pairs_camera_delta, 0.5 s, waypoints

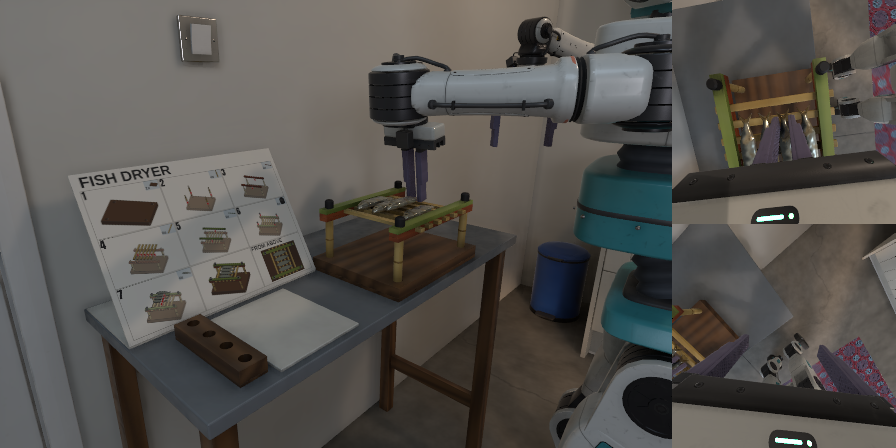R 473 -210 1124, 0 95 31, 100 -1 3, 128. L 186 -68 1017, 12 90 42, 73 21 -65, 17. Base. Camera 412, 0 -95 -31

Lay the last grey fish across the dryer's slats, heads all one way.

L: position x=+4 y=+13 z=+2 rotation rx=+0.8 ry=+1.0 rz=-0.2 grip=+11 | base forward=+0 left=+0 turn_left=+0.0
